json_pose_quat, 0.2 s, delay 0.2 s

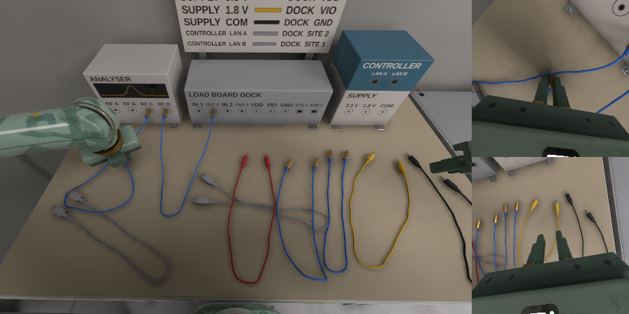R 381 -400 130, 40 0 -92, 0 -100 0, 22. L 489 294 17, 35 21 -91, 49 -87 -1, 11. Base. Head 0 54. Camera 152 0 473, 59 0 -80, 0 -100 0
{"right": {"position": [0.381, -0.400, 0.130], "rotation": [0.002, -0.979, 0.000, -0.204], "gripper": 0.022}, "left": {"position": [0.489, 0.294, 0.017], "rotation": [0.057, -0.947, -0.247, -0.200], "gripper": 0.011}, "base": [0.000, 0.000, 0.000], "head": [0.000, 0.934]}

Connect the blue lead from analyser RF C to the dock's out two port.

{"right": {"position": [0.381, -0.401, 0.130]}, "left": {"position": [0.454, 0.274, 0.020], "rotation": [0.058, -0.946, -0.248, -0.199], "gripper": 0.000}, "head": [0.000, 0.932]}
